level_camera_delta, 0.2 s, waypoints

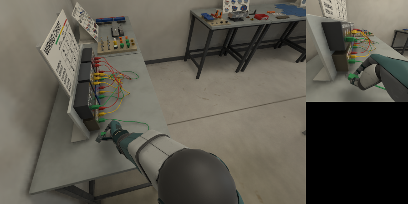R -234 630 346, -67 74 3, 7 2 100, 1, tips 15 36 124, 16 60 125, 6 45 63. Base. Head 53 49. Camera 698, 0 75 66, 100 0 0

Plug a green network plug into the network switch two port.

R511481504500501500499t505536480i508463479m500500501 B500500500
